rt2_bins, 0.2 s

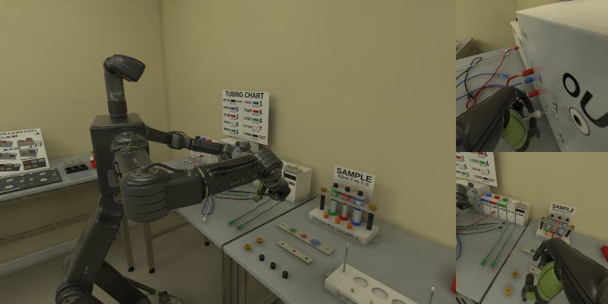R 424 -380 1069, -11 43 -90, 97 26 0, 17, tips 17 25 106, 17 69 108, 7 44 74, -10 41 66, -21 39 60. L 609 312 886, 44 5 -90, 28 -96 8, 2, tips 18 -34 107, 20 -57 109, 7 -45 63, -10 -43 56, -22 -42 51. Base. Camera 26 -1007 1445, 38 88 -28, 92 -40 -1

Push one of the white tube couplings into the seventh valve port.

0 128 128 128 128 128 128 210 128 128 128 128 128 128 128 128 128 128 128 128 128 128 128 133 129 128 128 128 128 255 128 128 128 128 128 128 128 128 128 128 128 128 128 128 128 128 128 128
